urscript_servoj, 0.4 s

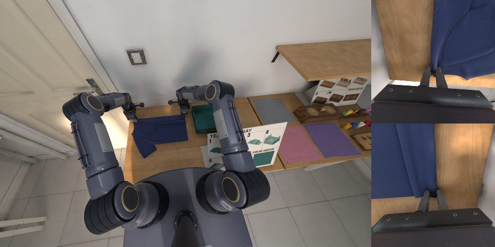R joints -6 78 6 58 -34 53 -60, 607 -71 26, 0 0 -100, 100 0 0, 19. L joints 12 68 1 61 -28 50 -84, 609 284 28, 1 1 -100, -100 0 -1, 14. Torso joints 589. Base. Head -8 58. Camera 43 -9 808, 52 -7 -85, -14 -99 0
servoj([-0.1024, 1.3528, 0.1090, 1.0077, -0.5868, 0.9172, -1.0511]) # right
rq_move(211) # right
servoj([0.2110, 1.1933, 0.0156, 1.0591, -0.4840, 0.8645, -1.4630]) # left
rq_move(223) # left
set_torso([0.589])
set_base([0.000, 0.000, 0.0000])
set_head([-0.1380, 1.0109])

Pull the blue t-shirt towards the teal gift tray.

servoj([-0.1132, 1.3201, 0.1216, 0.9863, -0.5734, 0.9746, -1.0655]) # right
rq_move(171) # right
servoj([0.2005, 1.1697, 0.0253, 1.0355, -0.4751, 0.9166, -1.4725]) # left
rq_move(172) # left
set_base([0.000, 0.000, -0.0002])
set_head([-0.1397, 1.0111])
